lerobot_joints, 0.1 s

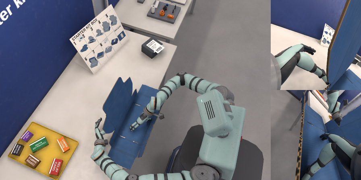R joints 66 41 -52 114 75 -80 45, 491 -8 798, 2 1 -100, 58 82 2, 81, tips 13 -31 89, 18 110 90, 3 110 91. L joints 95 51 -106 61 24 49 124, 674 93 869, -24 -94 -26, -97 24 0, 81, tips 13 14 101, 18 -89 104, 3 -90 105. Torso joints 143. Base. Camera 321 509 2137, 19 -47 -86, -92 -38 0
{"right_j1.pos": 66.0, "right_j2.pos": 41.1, "right_j3.pos": -51.7, "right_j4.pos": 113.7, "right_j5.pos": 74.9, "right_j6.pos": -80.1, "right_j7.pos": 45.4, "right_grip.pos": 100, "right_thumb_x.pos": 12.8, "right_thumb_y.pos": -31.2, "right_thumb_z.pos": 88.9, "right_index_x.pos": 18.2, "right_index_y.pos": 110.3, "right_index_z.pos": 89.8, "right_middle_x.pos": 3.3, "right_middle_y.pos": 110.4, "right_middle_z.pos": 91.0, "left_j1.pos": 94.6, "left_j2.pos": 50.7, "left_j3.pos": -106.2, "left_j4.pos": 61.4, "left_j5.pos": 24.5, "left_j6.pos": 49.3, "left_j7.pos": 124.3, "left_grip.pos": 100, "left_thumb_x.pos": 12.8, "left_thumb_y.pos": 13.6, "left_thumb_z.pos": 100.6, "left_index_x.pos": 17.8, "left_index_y.pos": -89.2, "left_index_z.pos": 104.2, "left_middle_x.pos": 3.5, "left_middle_y.pos": -89.6, "left_middle_z.pos": 105.3, "t1.pos": 143.2, "forward.pos": 0.0, "left.pos": 0.0, "turn_left.pos": 0.0}

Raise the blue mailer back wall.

{"right_j1.pos": 65.9, "right_j2.pos": 40.7, "right_j3.pos": -52.2, "right_j4.pos": 112.7, "right_j5.pos": 74.9, "right_j6.pos": -80.2, "right_j7.pos": 45.2, "right_grip.pos": 100, "right_thumb_x.pos": 14.0, "right_thumb_y.pos": -28.2, "right_thumb_z.pos": 91.4, "right_index_x.pos": 18.2, "right_index_y.pos": 110.3, "right_index_z.pos": 89.8, "right_middle_x.pos": -0.4, "right_middle_y.pos": 106.4, "right_middle_z.pos": 94.0, "left_j1.pos": 92.7, "left_j2.pos": 50.9, "left_j3.pos": -104.6, "left_j4.pos": 60.5, "left_j5.pos": 27.2, "left_j6.pos": 46.6, "left_j7.pos": 123.8, "left_grip.pos": 100, "left_thumb_x.pos": 12.8, "left_thumb_y.pos": 12.6, "left_thumb_z.pos": 102.6, "left_index_x.pos": 17.8, "left_index_y.pos": -89.3, "left_index_z.pos": 104.5, "left_middle_x.pos": 3.5, "left_middle_y.pos": -89.2, "left_middle_z.pos": 105.1, "t1.pos": 142.6, "forward.pos": 0.0, "left.pos": 0.0, "turn_left.pos": 0.0}
